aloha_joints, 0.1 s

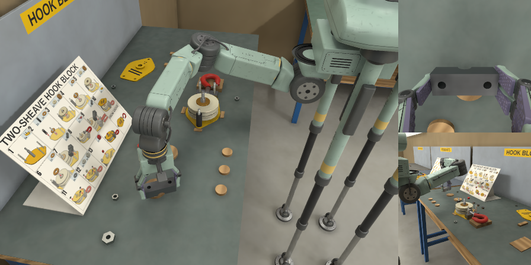R joints -2 107 -92 84 -74 89 -32, 629 408 901, 1 1 -100, 88 47 1, 88. Torso joints 617. Base. Camera 421 901 1603, 13 -72 -68, -98 -18 0
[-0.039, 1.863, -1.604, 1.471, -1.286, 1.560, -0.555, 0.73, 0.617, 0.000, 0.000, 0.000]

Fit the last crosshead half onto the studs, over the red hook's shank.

[0.120, 1.895, -1.556, 1.633, -1.247, 1.565, -0.495, 0.60, 0.617, 0.000, 0.000, 0.000]
